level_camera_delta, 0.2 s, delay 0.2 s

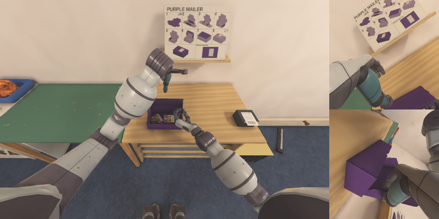R 117 603 490, 5 1 100, -100 -3 5, 0, tips 21 49 152, 29 65 155, 7 68 150. L 5 419 551, 0 99 15, -1 15 -99, 74, tips 21 -11 153, 30 -105 154, 6 -105 154. Base. Head 0 50. Camera 1542, 0 77 64, 100 0 0

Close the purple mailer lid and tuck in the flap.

R500500501500500500500t506526489i499476488m500498499 L552526485501501499501t500500500i500500500m500500500 B500500500
